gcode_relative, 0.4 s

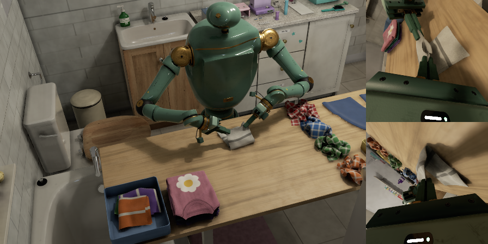R 467 -123 70, 10 83 -55, -56 -41 -72, 3. L 454 -20 72, 22 -82 -52, -61 30 -73, 3. Base. Camera 1786 -618 1243, -77 17 -62, 26 96 -7

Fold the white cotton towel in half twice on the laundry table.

T1 G91 G1 X-3.2 Y0.5 Z-0.2 A-0.6 B-1.7 C0.6 S3.8
T2 G91 G1 X-2.4 Y0.4 Z-0.3 A0.8 B-1.2 C-0.6 S3.9
